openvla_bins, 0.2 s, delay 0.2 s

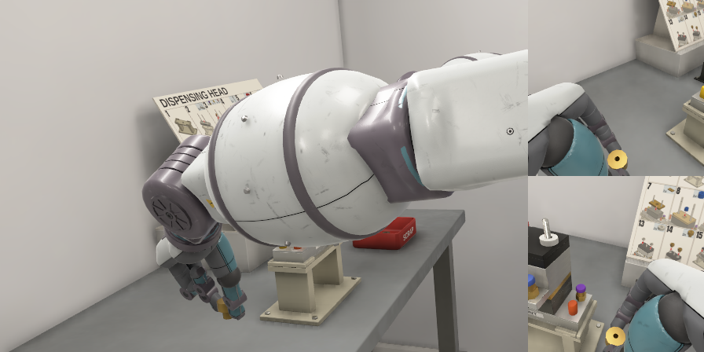R 146 80 1158, -9 98 -18, -87 1 49, 8, tips 21 38 152, 24 77 154, 9 56 79. L -54 169 872, 39 80 45, 70 6 -72, 8, tips 22 -38 153, 24 -77 154, 9 -55 79. Camera 404, -11 -98 -18

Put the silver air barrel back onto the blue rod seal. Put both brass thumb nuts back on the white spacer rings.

116 95 114 128 128 128 0 128 128 128 128 128 128 128 128 128 135 94 136 127 119 127 0 128 128 128 128 128 128 128 128 128
